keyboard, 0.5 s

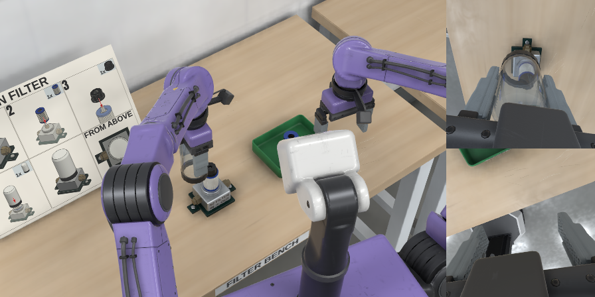R 235 1097 1007, 0 100 0, 92 0 40, 94. L -81 1110 943, -1 100 -1, -46 0 89, 56. Base. Camera 1300, -1 75 66, 100 2 0

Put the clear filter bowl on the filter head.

L> d21 f7 w27 q4 x10
